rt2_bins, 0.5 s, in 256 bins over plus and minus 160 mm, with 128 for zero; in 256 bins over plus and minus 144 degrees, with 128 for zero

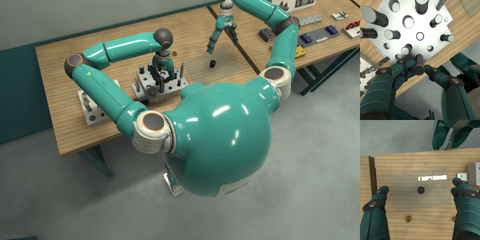R 372 -273 1047, -34 1 -94, 2 100 0, 126, tips 0 -75 146, 12 74 147, -12 74 147. L 326 67 1003, 0 0 -100, -71 -70 0, 14, tips 0 15 145, 12 -17 146, -12 -15 146. Base. Camera -211 302 1771, 37 -26 -89, -43 -90 8

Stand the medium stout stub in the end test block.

0 128 128 128 128 128 128 0 128 128 128 128 128 128 128 128 128 127 129 124 128 128 128 254 128 128 128 128 128 128 128 128 128 128 128 128
